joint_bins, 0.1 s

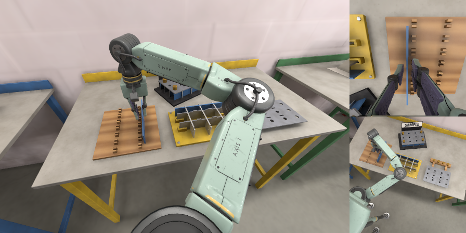R joints 35 104 -73 105 -72 102 -119, 661 155 942, 0 0 -100, -22 97 0, 18. Torso joints 585. Base. Camera 239 2 1320, 73 2 -68, 3 -100 0

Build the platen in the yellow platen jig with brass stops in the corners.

129 126 125 130 125 126 129 38 128 128 128 128
